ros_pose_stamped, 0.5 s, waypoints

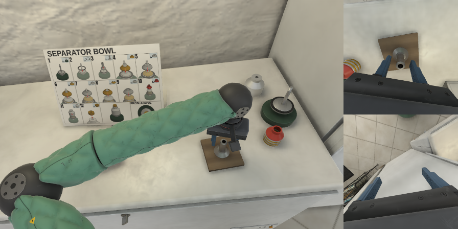R 692 -261 239, 0 0 -100, 0 100 0, 110. L 644 310 66, 0 0 -100, 0 100 0, 51. Camera 285 348 662, 59 21 -78, 24 -97 -8
right_pose: {position: {x: 0.6920, y: -0.2609, z: 0.2391}, orientation: {x: 0.000, y: -1.000, z: 0.001, w: 0.001}}
right_gripper: {position: 0.1100}
left_pose: {position: {x: 0.6438, y: 0.3103, z: 0.0664}, orientation: {x: 0.000, y: 1.000, z: 0.000, w: 0.000}}
left_gripper: {position: 0.0505}

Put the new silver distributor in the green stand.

right_pose: {position: {x: 0.6920, y: -0.2609, z: 0.2388}, orientation: {x: 0.000, y: -1.000, z: 0.001, w: 0.001}}
left_pose: {position: {x: 0.6429, y: 0.3105, z: 0.0651}, orientation: {x: 0.000, y: 1.000, z: 0.000, w: 0.000}}
left_gripper: {position: 0.0002}
